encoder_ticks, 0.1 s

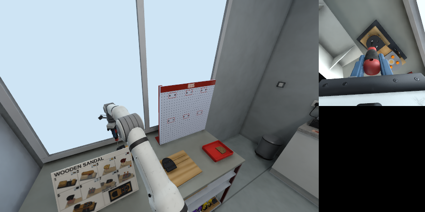R joints -12 51 55 0 74 -53, 746 146 286, 0 1 -100, 91 -42 0, 31. Torso joints 560. Base. Camera 8 112 843, 82 -38 -43, -42 -91 0
1912,2626,2672,2051,2893,1445,31,560,0,0,2048

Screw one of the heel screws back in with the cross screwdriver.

1912,2629,2666,2051,2898,1081,22,560,0,0,2048
